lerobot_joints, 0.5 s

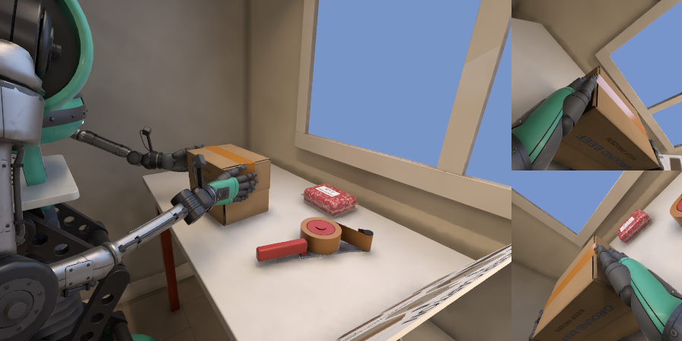R joints -16 17 -21 111 52 -6 50, 430 -23 151, 40 92 -5, 91 -40 -13, 30, tips 56 104 74, 27 144 97, 4 154 101, -18 145 97, -40 123 85. L joints 4 58 -46 108 68 18 71, 436 125 152, 32 -95 -5, -94 -32 13, 30, tips 56 -104 74, 27 -143 97, 4 -154 101, -17 -146 96, -40 -123 85. Torso joints 356. Base. Camera 39 -647 435, 61 72 -34, 77 -64 1
{"right_j1.pos": -16.2, "right_j2.pos": 16.5, "right_j3.pos": -21.3, "right_j4.pos": 110.5, "right_j5.pos": 52.5, "right_j6.pos": -5.9, "right_j7.pos": 49.6, "right_grip.pos": 32, "right_thumb_x.pos": 55.9, "right_thumb_y.pos": 103.7, "right_thumb_z.pos": 74.0, "right_index_x.pos": 27.1, "right_index_y.pos": 143.9, "right_index_z.pos": 96.8, "right_middle_x.pos": 4.5, "right_middle_y.pos": 154.0, "right_middle_z.pos": 100.9, "right_ring_x.pos": -18.0, "right_ring_y.pos": 144.6, "right_ring_z.pos": 97.4, "right_little_x.pos": -39.9, "right_little_y.pos": 123.0, "right_little_z.pos": 84.8, "left_j1.pos": 3.5, "left_j2.pos": 58.5, "left_j3.pos": -45.5, "left_j4.pos": 108.1, "left_j5.pos": 68.0, "left_j6.pos": 18.3, "left_j7.pos": 70.6, "left_grip.pos": 31, "left_thumb_x.pos": 55.5, "left_thumb_y.pos": -103.7, "left_thumb_z.pos": 74.1, "left_index_x.pos": 26.9, "left_index_y.pos": -143.5, "left_index_z.pos": 96.6, "left_middle_x.pos": 4.4, "left_middle_y.pos": -154.3, "left_middle_z.pos": 101.2, "left_ring_x.pos": -17.5, "left_ring_y.pos": -146.0, "left_ring_z.pos": 96.3, "left_little_x.pos": -40.0, "left_little_y.pos": -122.5, "left_little_z.pos": 85.5, "t1.pos": 356.5, "forward.pos": 0.0, "left.pos": 0.0, "turn_left.pos": 0.0}

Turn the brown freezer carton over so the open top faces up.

{"right_j1.pos": -16.1, "right_j2.pos": 14.7, "right_j3.pos": -21.4, "right_j4.pos": 110.0, "right_j5.pos": 51.4, "right_j6.pos": -6.8, "right_j7.pos": 49.2, "right_grip.pos": 30, "right_thumb_x.pos": 55.9, "right_thumb_y.pos": 103.7, "right_thumb_z.pos": 74.0, "right_index_x.pos": 27.0, "right_index_y.pos": 142.8, "right_index_z.pos": 97.0, "right_middle_x.pos": 4.3, "right_middle_y.pos": 153.0, "right_middle_z.pos": 101.7, "right_ring_x.pos": -18.0, "right_ring_y.pos": 144.4, "right_ring_z.pos": 97.6, "right_little_x.pos": -39.9, "right_little_y.pos": 123.0, "right_little_z.pos": 84.7, "left_j1.pos": 3.1, "left_j2.pos": 57.4, "left_j3.pos": -45.0, "left_j4.pos": 108.1, "left_j5.pos": 68.3, "left_j6.pos": 17.5, "left_j7.pos": 69.5, "left_grip.pos": 30, "left_thumb_x.pos": 55.5, "left_thumb_y.pos": -103.8, "left_thumb_z.pos": 74.0, "left_index_x.pos": 27.0, "left_index_y.pos": -142.5, "left_index_z.pos": 97.5, "left_middle_x.pos": 4.2, "left_middle_y.pos": -152.5, "left_middle_z.pos": 102.7, "left_ring_x.pos": -17.4, "left_ring_y.pos": -144.6, "left_ring_z.pos": 98.1, "left_little_x.pos": -40.1, "left_little_y.pos": -121.7, "left_little_z.pos": 86.2, "t1.pos": 356.8, "forward.pos": 0.0, "left.pos": -0.1, "turn_left.pos": 0.0}
